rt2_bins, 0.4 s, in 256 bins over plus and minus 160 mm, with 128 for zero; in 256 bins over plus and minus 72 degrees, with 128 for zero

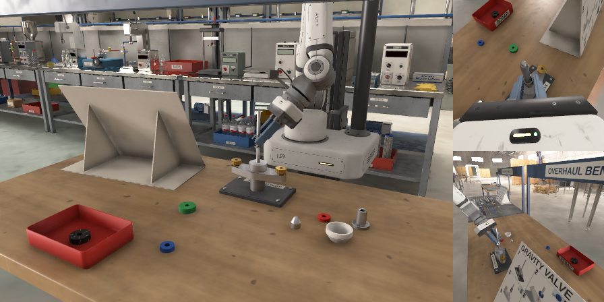R 456 15 150, 44 -52 -73, -76 -66 0, 20. Base. Camera 1275 421 420, -81 -50 -31, -52 85 -1

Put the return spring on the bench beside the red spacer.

0 128 128 136 128 128 128 215 128 128 128
